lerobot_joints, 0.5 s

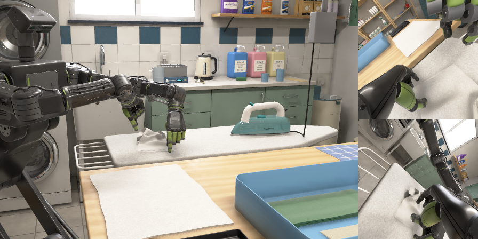R joints 86 16 -79 74 121 -66 -76, 493 80 107, 17 29 -94, -53 83 16, 17, tips 15 24 125, 15 69 125, 7 44 74, -10 40 66, -21 39 59. L joints 77 34 -73 65 99 -65 -32, 600 157 14, -10 -4 -99, -53 84 2, 33, tips 15 -14 124, 15 -80 125, 7 -44 75, -10 -40 66, -21 -39 60. Torso joints 379. Camera 1248 -1046 462, -44 87 -24, 89 45 1
{"right_j1.pos": 86.1, "right_j2.pos": 16.0, "right_j3.pos": -78.9, "right_j4.pos": 73.7, "right_j5.pos": 120.8, "right_j6.pos": -65.9, "right_j7.pos": -75.9, "right_grip.pos": 18, "right_thumb_x.pos": 14.8, "right_thumb_y.pos": 24.3, "right_thumb_z.pos": 124.7, "right_index_x.pos": 15.3, "right_index_y.pos": 68.8, "right_index_z.pos": 125.5, "right_middle_x.pos": 6.5, "right_middle_y.pos": 43.6, "right_middle_z.pos": 73.9, "right_ring_x.pos": -9.6, "right_ring_y.pos": 39.9, "right_ring_z.pos": 65.7, "right_little_x.pos": -21.2, "right_little_y.pos": 39.3, "right_little_z.pos": 59.4, "left_j1.pos": 76.6, "left_j2.pos": 34.5, "left_j3.pos": -73.4, "left_j4.pos": 64.9, "left_j5.pos": 99.5, "left_j6.pos": -64.8, "left_j7.pos": -31.8, "left_grip.pos": 34, "left_thumb_x.pos": 14.9, "left_thumb_y.pos": -14.2, "left_thumb_z.pos": 124.2, "left_index_x.pos": 15.0, "left_index_y.pos": -80.5, "left_index_z.pos": 125.2, "left_middle_x.pos": 6.5, "left_middle_y.pos": -43.6, "left_middle_z.pos": 74.6, "left_ring_x.pos": -9.8, "left_ring_y.pos": -40.5, "left_ring_z.pos": 65.9, "left_little_x.pos": -21.3, "left_little_y.pos": -39.3, "left_little_z.pos": 59.8, "t1.pos": 379.1}

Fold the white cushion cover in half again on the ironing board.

{"right_j1.pos": 86.1, "right_j2.pos": 16.0, "right_j3.pos": -78.9, "right_j4.pos": 73.7, "right_j5.pos": 120.8, "right_j6.pos": -65.9, "right_j7.pos": -75.9, "right_grip.pos": 17, "right_thumb_x.pos": 14.9, "right_thumb_y.pos": 25.2, "right_thumb_z.pos": 123.9, "right_index_x.pos": 15.2, "right_index_y.pos": 68.9, "right_index_z.pos": 125.4, "right_middle_x.pos": 6.5, "right_middle_y.pos": 43.6, "right_middle_z.pos": 74.0, "right_ring_x.pos": -9.6, "right_ring_y.pos": 39.9, "right_ring_z.pos": 65.8, "right_little_x.pos": -20.6, "right_little_y.pos": 39.6, "right_little_z.pos": 59.4, "left_j1.pos": 76.1, "left_j2.pos": 35.4, "left_j3.pos": -73.2, "left_j4.pos": 65.9, "left_j5.pos": 99.5, "left_j6.pos": -64.7, "left_j7.pos": -31.9, "left_grip.pos": 36, "left_thumb_x.pos": 15.2, "left_thumb_y.pos": -11.7, "left_thumb_z.pos": 124.2, "left_index_x.pos": 14.9, "left_index_y.pos": -79.0, "left_index_z.pos": 125.2, "left_middle_x.pos": 6.5, "left_middle_y.pos": -43.6, "left_middle_z.pos": 74.7, "left_ring_x.pos": -9.8, "left_ring_y.pos": -40.5, "left_ring_z.pos": 66.0, "left_little_x.pos": -21.1, "left_little_y.pos": -39.3, "left_little_z.pos": 59.9, "t1.pos": 379.0}
